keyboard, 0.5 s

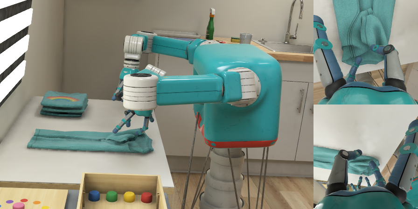R -75 481 1706, -4 99 -11, 86 -3 -51, 29, tips 0 -21 123, 96 0 108, 0 21 123, -96 0 108. L -40 529 1516, -26 94 23, -72 -35 60, 33, tips 0 23 123, 96 0 109, 0 -23 124, -96 0 109. Base. Camera 1343, 2 28 96, 100 -8 0

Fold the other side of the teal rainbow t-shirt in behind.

R> d22 f5 w9 i2 q2 l1 L> a1 f28 w9 i2 e6 j3
